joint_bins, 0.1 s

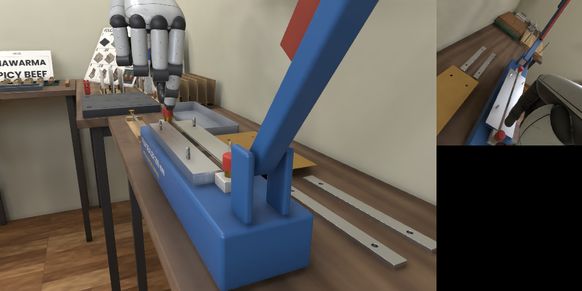R joints -20 8 85 -79 126 66, 544 36 117, 0 0 -100, -5 -100 0, 17, tips 22 40 176, 21 93 178, 9 62 105, -14 57 94, -30 55 85. Torso joints 203. Base. Camera 411 -507 205, 37 88 -31, 92 -39 0

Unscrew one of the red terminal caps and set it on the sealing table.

128 128 129 129 127 129 31 128 128 128 128 128 128 128 128 128 128 128 128 128 128 128 128 128 128 128
